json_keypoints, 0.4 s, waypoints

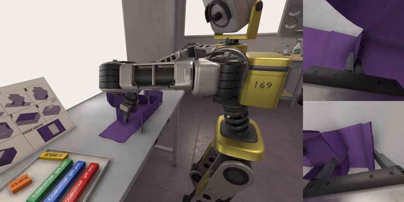R 481 -225 50, 0 27 -96, 2 -96 -27, 109. L 501 58 17, 35 1 -94, 1 -100 0, 3. Base. Camera 49 643 438, 41 -82 -40, -90 -43 -3
{"right": {"points": [481.4, -257.7, 165.9, 480.4, -163.1, 67.9, 482.4, -287.5, 32.9]}, "left": {"points": [459.2, 57.6, 129.8, 501.3, 47.2, 17.3, 501.0, 69.8, 17.4]}, "base": [0.0, 0.0, 0.000]}

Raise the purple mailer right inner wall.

{"right": {"points": [483.4, -238.4, 140.5, 481.8, -146.0, 40.3, 483.6, -271.2, 8.3]}, "left": {"points": [460.6, 57.9, 113.1, 501.8, 49.2, 0.3, 501.5, 69.2, 0.4]}}
